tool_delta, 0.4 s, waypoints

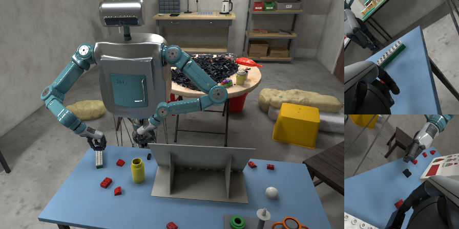R -399 770 961, 0 100 0, 100 0 3, 15, tips 15 26 124, 16 67 125, 7 45 63. L -169 796 1029, 0 100 0, 96 0 27, 27, tips 16 -18 106, 16 -76 108, 6 -44 75. Base. Camera 859, -2 52 86, 100 3 0

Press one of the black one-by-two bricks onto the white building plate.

R528482519500501474486t501516495i502484495m500500500 L500500500500500500499t500500500i500500500m500500500 B500500500
